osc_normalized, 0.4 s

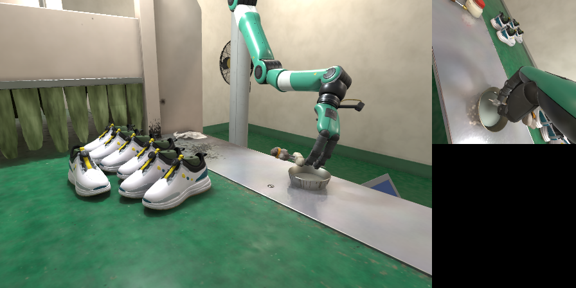R 736 229 76, -5 -31 -95, 99 -17 0, 9, tips 22 39 153, 35 67 155, 6 71 154. Camera 1501 1 353, -95 -8 -29, -9 100 0

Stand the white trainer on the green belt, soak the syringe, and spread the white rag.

[0.000, 0.001, -0.170, 0.000, 0.000, 0.000, 1.00, 0.000, 0.000, 0.000, 0.000, 0.000, 0.000, 0.000, 0.000, 0.000]
